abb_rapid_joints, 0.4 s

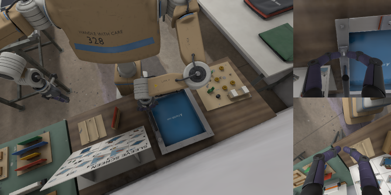R joints 93 55 -98 139 -85 -4 95, 260 -312 161, 0 0 -100, 20 98 0, 4, tips 0 -11 146, 0 10 146. L joints 70 14 -98 103 -81 -22 104, 287 124 42, 0 0 -100, -27 96 0, 12, tips 0 19 130, 0 -11 130. Torso joints 631. Base. Camera 574 165 836, -41 -5 -91, 3 100 -7
T_ROB_R: MoveAbsJ [92.6,55.2,-98.3,138.5,-84.9,-4.0,94.8], vmax, fine, tool0;
T_ROB_R: g_MoveTo 4.5;
T_ROB_R: Set_thumb [0.0,-11.0,146.4];
T_ROB_R: Set_index [0.0,10.1,146.3];
T_ROB_L: MoveAbsJ [70.3,13.5,-98.3,102.6,-81.4,-21.6,104.3], vmax, fine, tool0;
T_ROB_L: g_MoveTo 12.5;
T_ROB_L: Set_thumb [0.0,18.5,129.9];
T_ROB_L: Set_index [0.0,-10.6,130.4];
Set_torso [630.7];
Set_base [0.0,0.0,0.0];

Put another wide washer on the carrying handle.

T_ROB_R: g_MoveTo 4.8;
T_ROB_R: Set_index [0.0,10.5,146.5];
T_ROB_L: MoveAbsJ [70.3,13.6,-98.2,102.8,-81.4,-21.7,104.5], vmax, fine, tool0;
T_ROB_L: g_MoveTo 19.8;
T_ROB_L: Set_thumb [0.0,23.8,129.4];
T_ROB_L: Set_index [0.0,-15.6,130.1];
Set_base [-0.1,0.2,0.0];
